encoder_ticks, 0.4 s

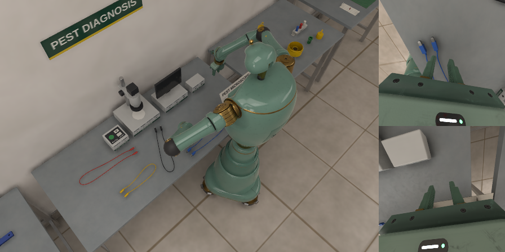R joints 86 34 -115 91 97 -69 81, 479 -191 174, 10 0 -99, 1 -100 0, 36. L joints 46 73 -99 121 64 -57 144, 233 307 86, 1 -14 -99, 92 -39 6, 30. Torso joints 478. Base. Camera -466 962 1854, 38 -36 -85, -68 -73 0
3028,2438,744,3083,3153,1258,2964,36,2575,2877,924,3429,2774,1402,3684,30,478,0,0,2048

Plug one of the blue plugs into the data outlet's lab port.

3026,2431,744,3074,3157,1256,2972,34,2527,2927,936,3369,2805,1515,3777,33,478,0,0,2048
